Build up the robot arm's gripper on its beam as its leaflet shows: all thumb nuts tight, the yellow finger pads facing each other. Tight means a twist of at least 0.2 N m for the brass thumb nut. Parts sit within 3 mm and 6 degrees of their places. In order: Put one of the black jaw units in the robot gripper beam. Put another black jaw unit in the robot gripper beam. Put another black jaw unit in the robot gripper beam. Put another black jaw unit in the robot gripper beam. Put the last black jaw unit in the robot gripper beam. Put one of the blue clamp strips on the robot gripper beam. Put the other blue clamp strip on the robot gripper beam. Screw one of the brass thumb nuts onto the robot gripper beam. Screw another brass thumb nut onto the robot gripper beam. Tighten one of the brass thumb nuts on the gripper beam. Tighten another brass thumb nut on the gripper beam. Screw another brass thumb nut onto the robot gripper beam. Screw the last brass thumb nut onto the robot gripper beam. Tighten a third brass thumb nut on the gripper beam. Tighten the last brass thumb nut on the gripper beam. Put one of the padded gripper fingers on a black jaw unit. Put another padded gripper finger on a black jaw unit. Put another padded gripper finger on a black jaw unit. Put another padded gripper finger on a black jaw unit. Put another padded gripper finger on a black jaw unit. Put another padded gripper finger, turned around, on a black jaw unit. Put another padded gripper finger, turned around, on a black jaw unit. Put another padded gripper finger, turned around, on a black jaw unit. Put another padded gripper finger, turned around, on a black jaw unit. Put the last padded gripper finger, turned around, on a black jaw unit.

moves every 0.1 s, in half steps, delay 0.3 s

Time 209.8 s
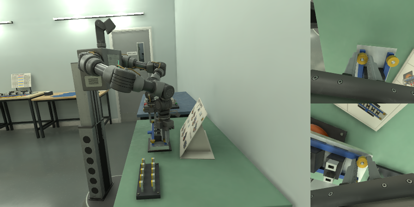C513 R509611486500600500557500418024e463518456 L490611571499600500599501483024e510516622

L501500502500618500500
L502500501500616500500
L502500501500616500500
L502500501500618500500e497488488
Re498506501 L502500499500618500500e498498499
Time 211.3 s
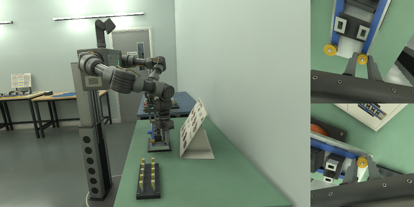C513 R509611486500600500557500418024e463519456 L490611571500600500400500495024e510506616

L502500499500538500500
L502500499500538500500
L502500499500538500500
L500500500500538500500e502504506
L500500500500538500500e500516506
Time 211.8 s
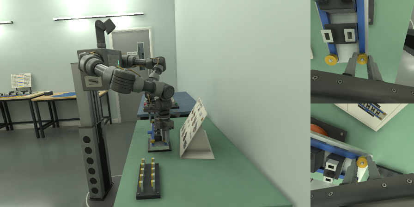C513 R509611486500600500557500418024e463519455 L490611571500600500404500529024e510506617

L500500500500540500500
L500500500500540500500
L500500500500540500500
L500500500500534500500
L500500500500526500500
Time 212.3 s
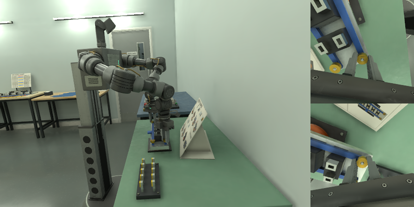C513 R509611486500600500557500418024e463518456 L490611571500600500420500560024e510507617

L500500500500492500500
hold
hold
hold
R500500500
